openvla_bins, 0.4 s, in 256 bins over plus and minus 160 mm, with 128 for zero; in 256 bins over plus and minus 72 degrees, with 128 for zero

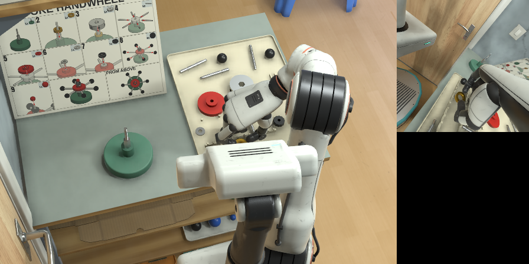R 108 29 1654, -12 56 82, -95 18 -26, 12, tips 24 42 155, 25 89 157, 9 63 92, -14 60 82, -31 59 74. Base. Camera 2333, 3 -54 -84

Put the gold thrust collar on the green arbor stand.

101 117 107 130 130 126 16 128 128 128 128 129 128 128 128 131 129 128 130 128 128 130 128 128 128
